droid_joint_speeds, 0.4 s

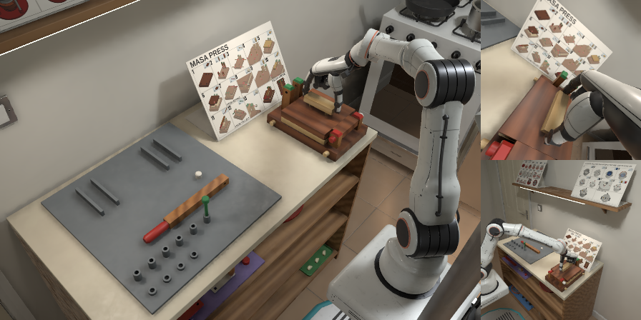R joints 39 20 95 23 50 -76, 617 -311 132, -1 1 -100, 100 5 -1, 80, tips 21 -2 177, 21 134 179, 9 64 89, -14 61 79, -31 60 72. Torso joints 480. Base. Camera -72 761 1070, 51 -50 -71, -70 -72 1

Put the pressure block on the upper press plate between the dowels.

[-0.01, 0.00, 0.01, 0.00, -0.01, 0.01, 0.53, 0.000, 0.000, 0.000, 0.000, 0.000, 0.000, 0.000, 0.000, 0.000, 0.000, 0.000, 0.000, 0.000, 0.000, 0.000, 0.000, 0.000, 0.000, 0.000]
